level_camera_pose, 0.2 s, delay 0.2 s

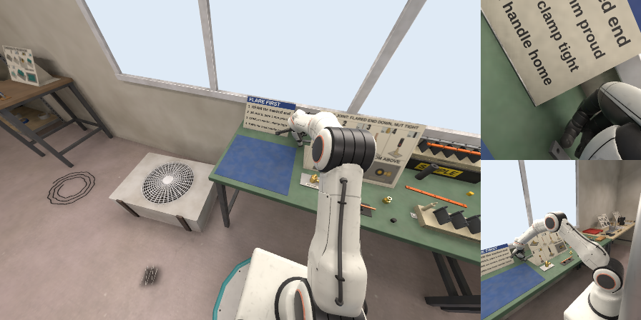R 370 667 753, 39 92 -1, 14 -4 99, 13, tips 23 42 154, 25 91 157, 9 62 105, -14 57 94, -30 56 85. Base. Head 20 48. Camera 668, 0 75 67, 100 0 0
R593667438539592499514496599013t500500500i500500500m500500500r500500500l500500500 B500500500 E500500

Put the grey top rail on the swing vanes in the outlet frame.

R592668438539592498514496599008t501504500i500495500 E499500
